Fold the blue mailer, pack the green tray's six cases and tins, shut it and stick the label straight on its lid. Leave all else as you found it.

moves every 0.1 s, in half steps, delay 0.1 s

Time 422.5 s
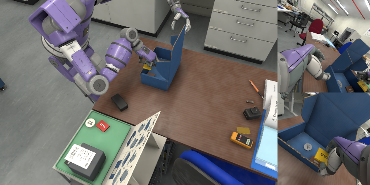C553 R509734468497600500593503462025t516520606i516575607m506545564r490542557e445710420 L551720527463542417408499540052t515486624i521419626m504420625r488419622e509642590

R560540483498508496500
R551552478498502496500
R539558480
R524570485
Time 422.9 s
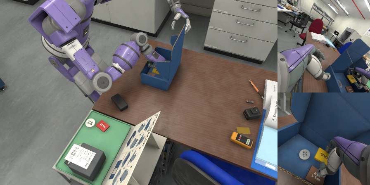C553 R519742465499600499591501459025t516520606i516575607m506545564r490542557e447709421 L551720527463542417408499540052t515486624i521419626m504420625r488419622e509642590

R513572489e486510500
R505560495
R501536494
R498522498
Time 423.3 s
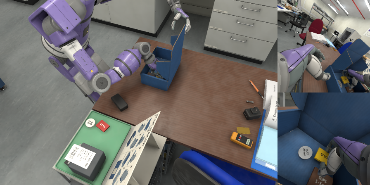C553 R522755464499600499591500459025t516520606i516575607m506545564r490542557e444712422 L551720527463542417409499540052t515486624i521419626m504420625r488419622e509642590

R500514498
R500510498
hold
hold
Rt500501500i501498500
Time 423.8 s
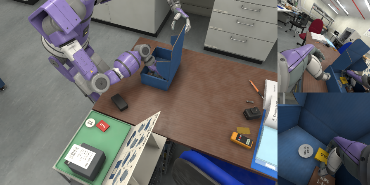C553 R522757463500600499591500459025t516520606i516575607m506545564r490542557e443712422 L551720527463542417409499540052t515486624i521419626m504420625r488419622e509642590

R500502500t500500501i500499500
R498500500t499499500i500501500
R498496502t498498500i499502499
R498494502t498498500i499502499
